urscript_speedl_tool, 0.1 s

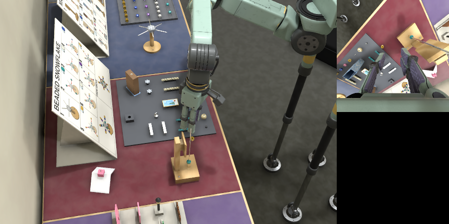R 67 972 813, -6 100 -5, -51 -8 -86, 40. Base. Camera 1110, 0 75 66, 100 0 0

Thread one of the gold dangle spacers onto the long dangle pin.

speedl(in_tool([-0.016, -0.039, 0.102, -0.02, -0.05, 0.64]), a=5)
rq_move(170)
set_base([0.000, 0.000, 0.00])
